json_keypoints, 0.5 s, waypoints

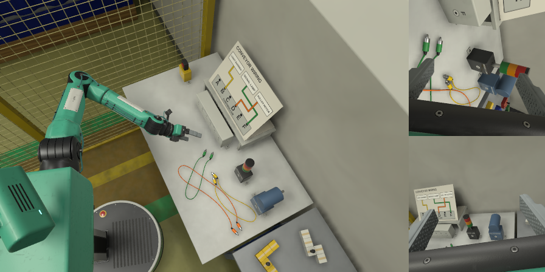R 465 -245 660, 81 57 -15, 56 -82 -10, 110. L 552 387 200, 82 -17 -54, 49 -26 83, 110. Base. Camera 468 -140 1460, 10 38 -92, 99 -16 5
{"right": {"points": [367.7, -312.4, 677.3, 429.1, -191.0, 666.4, 501.3, -298.2, 652.8]}, "left": {"points": [452.9, 407.4, 264.6, 583.6, 369.8, 253.5, 519.6, 404.0, 145.6]}, "base": [0.0, 0.0, 0.000]}

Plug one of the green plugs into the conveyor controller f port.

{"right": {"points": [367.9, -312.4, 677.4, 429.2, -191.0, 666.6, 501.4, -298.2, 652.8]}, "left": {"points": [416.6, 437.4, 215.8, 540.7, 442.9, 159.2, 437.3, 433.4, 81.0]}, "base": [0.0, -0.1, 0.000]}
